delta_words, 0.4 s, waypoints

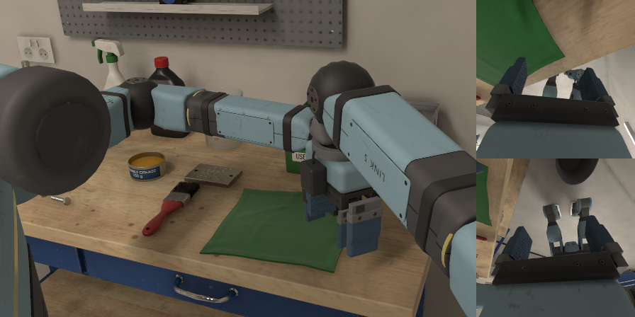R 103 397 630, 0 100 0, 34 0 -94, 94. L 124 550 869, 0 100 0, 43 0 -90, 91. Camera 1536, -3 43 90, 100 7 0

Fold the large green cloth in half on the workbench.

R right 0 L left 7 down 57 near 4 cw 1 close 59
